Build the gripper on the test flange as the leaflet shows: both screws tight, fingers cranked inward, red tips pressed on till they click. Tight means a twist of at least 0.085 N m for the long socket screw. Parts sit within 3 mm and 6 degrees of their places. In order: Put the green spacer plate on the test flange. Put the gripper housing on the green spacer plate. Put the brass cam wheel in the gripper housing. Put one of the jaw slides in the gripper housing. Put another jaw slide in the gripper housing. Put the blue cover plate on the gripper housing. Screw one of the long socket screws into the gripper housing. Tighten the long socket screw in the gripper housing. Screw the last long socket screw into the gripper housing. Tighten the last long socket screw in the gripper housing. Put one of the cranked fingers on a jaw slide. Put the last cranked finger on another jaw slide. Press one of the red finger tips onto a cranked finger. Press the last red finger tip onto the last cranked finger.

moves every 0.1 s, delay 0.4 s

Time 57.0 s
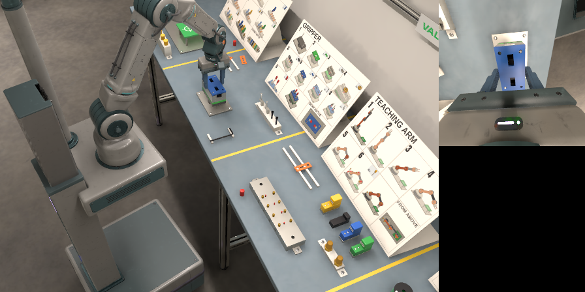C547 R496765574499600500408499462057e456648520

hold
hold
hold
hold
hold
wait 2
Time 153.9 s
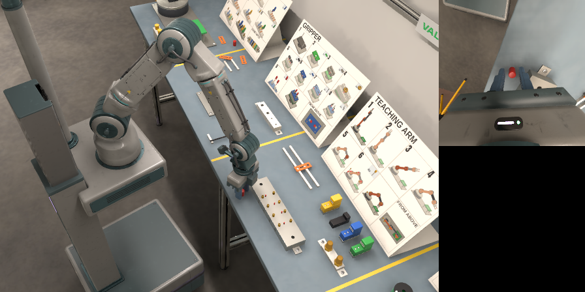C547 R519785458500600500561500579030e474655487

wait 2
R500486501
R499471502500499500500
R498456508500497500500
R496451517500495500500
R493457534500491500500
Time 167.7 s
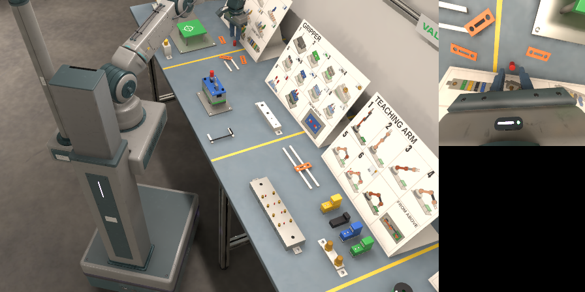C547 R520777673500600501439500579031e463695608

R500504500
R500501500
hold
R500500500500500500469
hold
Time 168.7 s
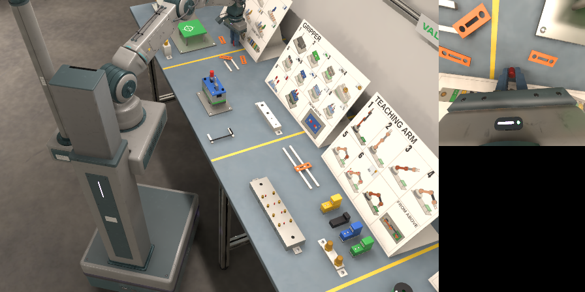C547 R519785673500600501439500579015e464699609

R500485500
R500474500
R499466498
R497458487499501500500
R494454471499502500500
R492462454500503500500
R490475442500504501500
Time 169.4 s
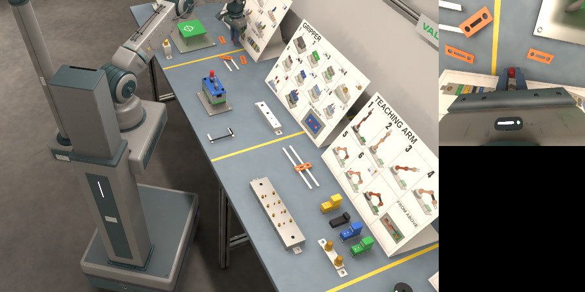C547 R519779673500600501439500579014e463696608

R488485437499505501500
R488488436499505500500
R488489436499505500500
R488488436499505501500
R488488436500505501500
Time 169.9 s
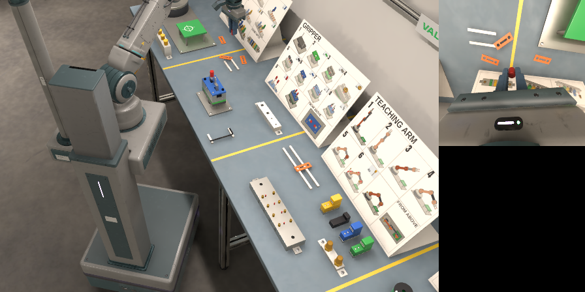C547 R516760655500600501443500582014e457671596

R488489437500505500500
R488489436499505500500
R488489437499505500500
R489488437499505500500
R489488437499505501500
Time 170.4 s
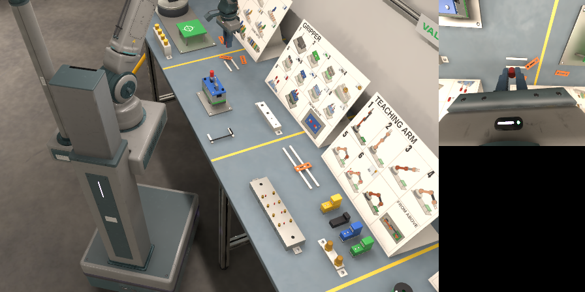C547 R509753622500600501450499587014e447651576

R490490441499504501500
R490493448499503500500
R493499461500502500500
R496505475
R499506488
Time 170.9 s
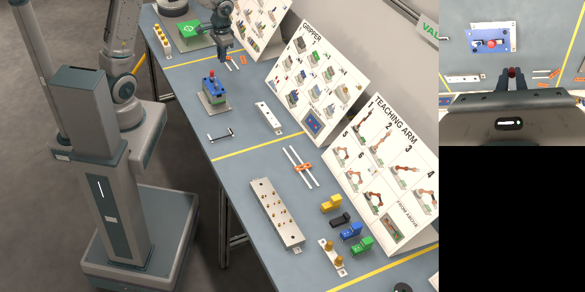C547 R503747589500600500458500591014e436640556

R500503497499501500500
hold
hold
R500500500
R499501500
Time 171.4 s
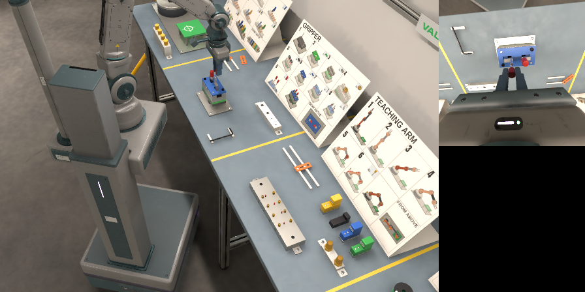C547 R499747571500600501461499592014e431637548

R497502499
R497502499
R497502499
R497502500
R497502500
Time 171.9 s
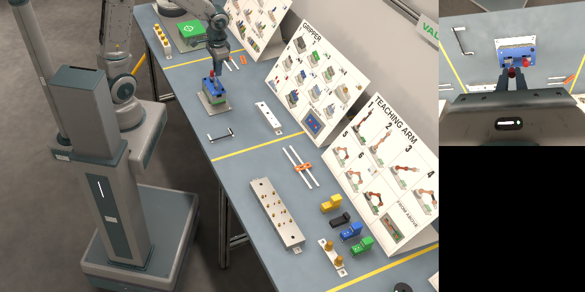C547 R499748571500600500462500593014e431637548

R498503500
R499505500
R500506500
R500500500
hold
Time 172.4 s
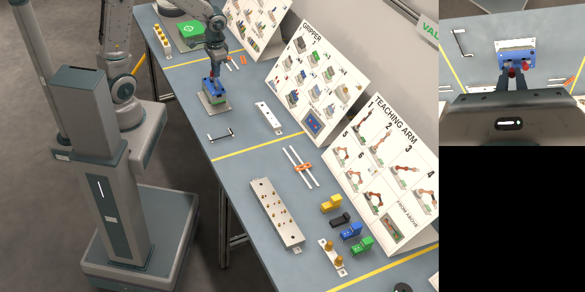C547 R497749570500600500462500592014e430637548

hold
hold
hold
hold
hold
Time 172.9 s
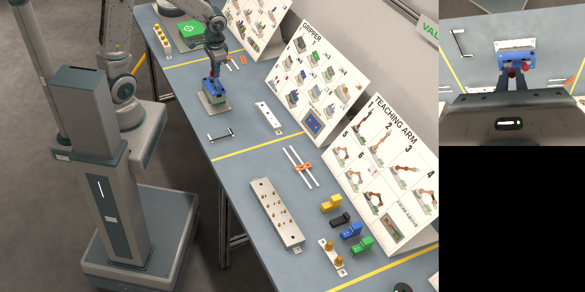C547 R497749570500600500462500592014e431637548

R500499499
R500498499
R500500499
R500503500
R500505500
R500505500
R500504500
hold
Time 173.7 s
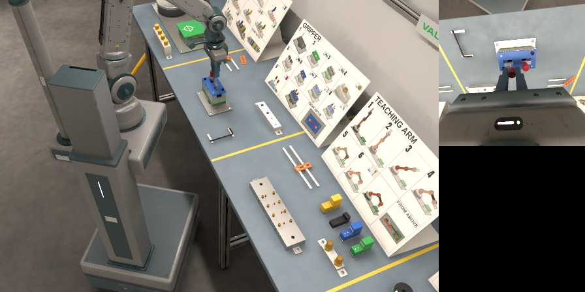C547 R497749570500600500462500592014e430637548

hold
R500504499
R501507498
R501509497
R501509498
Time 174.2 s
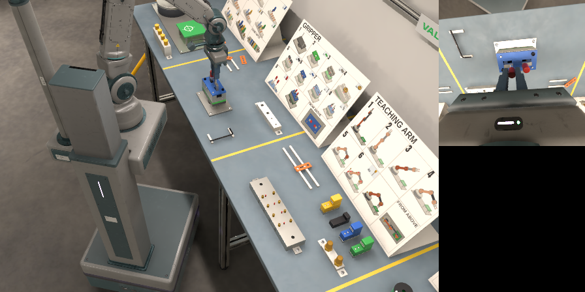C547 R497751570500600500462500593014e431637548

R500508499
R501509499
R501509499
R500507499
hold
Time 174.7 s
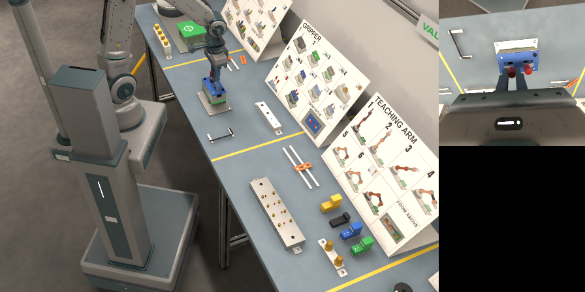C547 R497753569500600500462500592014e433638549

hold
R500504499
R500502499500500500510
R500501499500500500506
hold
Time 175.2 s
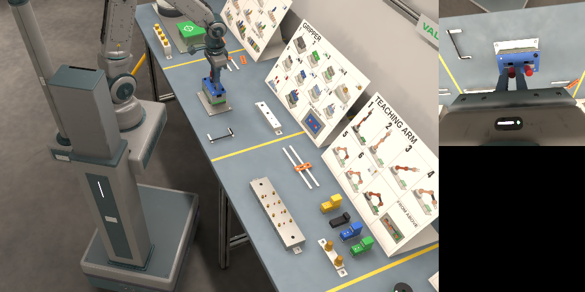C547 R498755569500600500462500592014e434638550

R501499498
R502500496
R502500496
hold
R500500501
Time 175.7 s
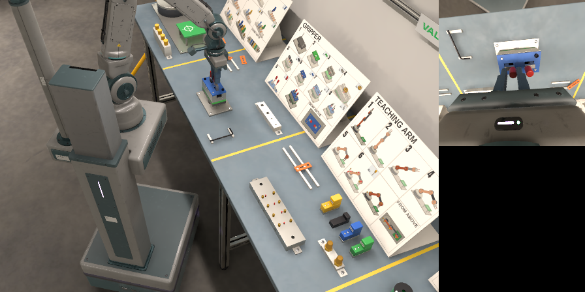C547 R498755569500600500462500593020e433638550

R499500502
R499499503
R499499503
hold
hold
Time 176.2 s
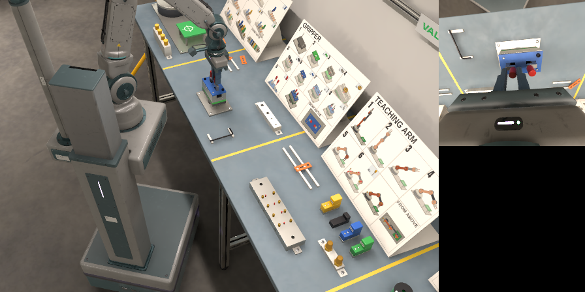C547 R498755568500600500462500593020e434638550

hold
R499489500
R501478501
R507466503
R515461506500500501520
R518467507
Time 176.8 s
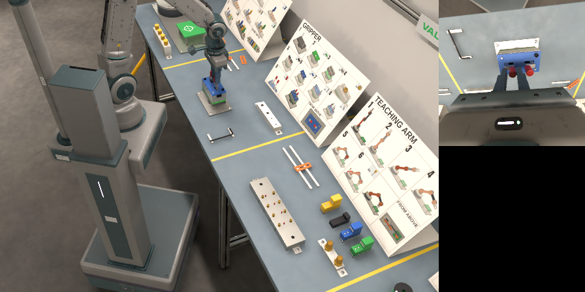C547 R498755569500600500462500592020e433638550

R516477507
R509488504
hold
hold
hold
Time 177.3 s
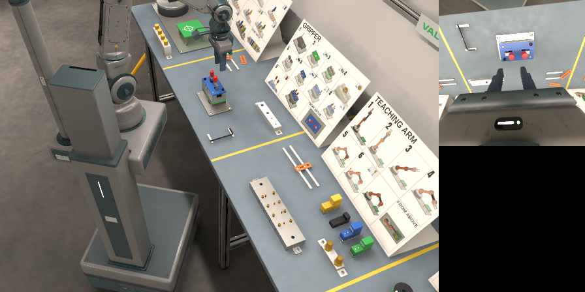C547 R503739571500600500462500592040e429637546

hold
hold
hold
hold
hold
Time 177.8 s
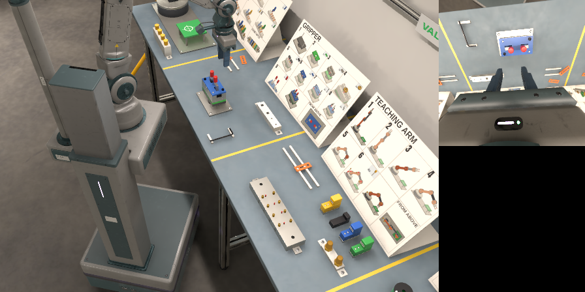C547 R505736572500600500462500593040e430637547

hold
hold
hold
hold
hold
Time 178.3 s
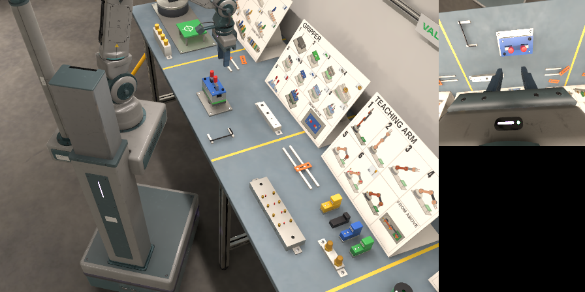C547 R505736572500600500462500593040e430637547

done
